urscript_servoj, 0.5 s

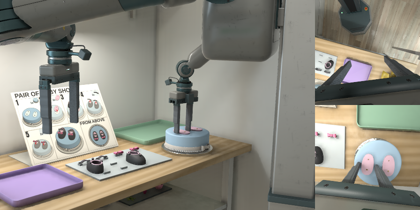R joints 19 82 -62 100 71 -49 -128, 361 -592 97, 1 1 -100, -49 -87 -1, 57. L joints 73 36 -91 117 -107 87 -98, 504 137 266, 0 0 -100, 0 100 0, 128. Torso joints 944. Base. Camera -131 1167 549, 32 -93 -19, -94 -33 2
servoj([0.3351, 1.4344, -1.0908, 1.7481, 1.2468, -0.8576, -2.2409]) # right
rq_move(141) # right
servoj([1.2797, 0.6304, -1.5846, 2.0432, -1.8657, 1.5139, -1.7183]) # left
rq_move(0) # left
set_torso([0.944])
set_base([0.000, 0.000, 0.0000])

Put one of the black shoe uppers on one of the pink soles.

servoj([0.3971, 1.4045, -1.0565, 1.8441, 1.1970, -0.9904, -2.1000]) # right
rq_move(131) # right
servoj([1.2795, 0.6305, -1.5845, 2.0418, -1.8655, 1.5134, -1.7198]) # left
set_base([0.000, 0.000, -0.0002])
